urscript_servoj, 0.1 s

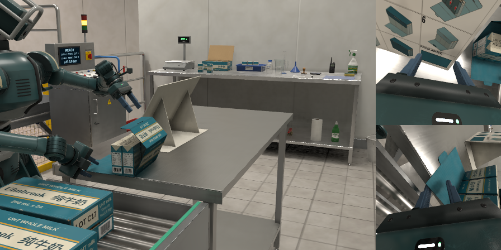R joints 46 70 -69 104 -54 41 -147, 433 -199 10, 20 80 -57, 41 46 79, 38. L joints 61 48 -53 127 48 -91 -126, 488 169 158, 63 -11 -77, -17 -99 0, 78. Torso joints 425. Base. Camera 945 -1456 471, -13 96 -23, 99 14 0
servoj([0.8089, 1.2148, -1.2075, 1.8221, -0.9468, 0.7189, -2.5627]) # right
rq_move(167) # right
servoj([1.0611, 0.8308, -0.9193, 2.2123, 0.8431, -1.5926, -2.2022]) # left
rq_move(74) # left
set_torso([0.425])
set_base([0.000, 0.000, 0.0000])

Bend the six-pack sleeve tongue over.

servoj([0.8019, 1.2225, -1.1933, 1.8176, -0.8959, 0.7303, -2.5479]) # right
rq_move(160) # right
servoj([1.0606, 0.8314, -0.9186, 2.2126, 0.8437, -1.5918, -2.2018]) # left
set_base([0.000, 0.000, 0.0001])
